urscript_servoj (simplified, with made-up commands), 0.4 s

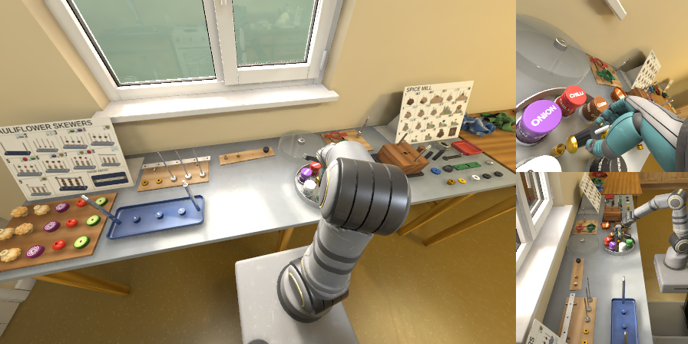R joints -9 5 -38 125 -40 22 62, 411 -229 91, 1 -1 -100, 56 -83 1, 26, tips 13 19 104, 17 58 105, 3 58 105. Torso joints 446. Base. Camera 15 142 635, 64 -13 -75, -20 -98 0
servoj([-0.1632, 0.0904, -0.6609, 2.1755, -0.6953, 0.3863, 1.0845])
rq_move(171)
set_thumb([0.013, 0.019, 0.104])
set_index([0.017, 0.058, 0.105])
set_middle([0.003, 0.058, 0.105])
set_torso([0.446])
set_base([0.000, 0.000, 0.0000])

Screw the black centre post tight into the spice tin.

servoj([0.1886, 0.0613, -0.4461, 2.1904, 0.2440, 0.2463, -0.2631])
rq_move(170)
set_index([0.017, 0.059, 0.105])
set_middle([0.003, 0.060, 0.105])
set_base([0.000, 0.000, -0.0001])
